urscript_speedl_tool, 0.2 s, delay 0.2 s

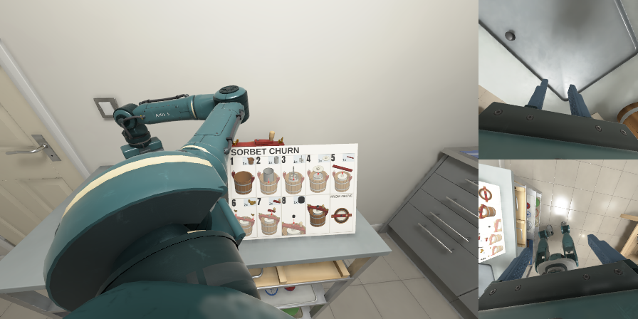R 320 137 -37, 0 100 0, 47 0 -88, 110. L -314 367 450, 1 100 0, 76 0 65, 40. Base. Head 62 35. Camera 513, 0 57 82, 100 0 0

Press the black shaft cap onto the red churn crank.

speedl(in_tool([0.000, 0.000, 0.000, 0.00, 0.00, 0.00]), a=5) # right
rq_move(0) # right
speedl(in_tool([0.096, -0.235, 0.112, 0.00, 0.00, 0.00]), a=5) # left
rq_move(163) # left
set_base([0.000, 0.000, 0.00])
set_head([0.00, 0.00])
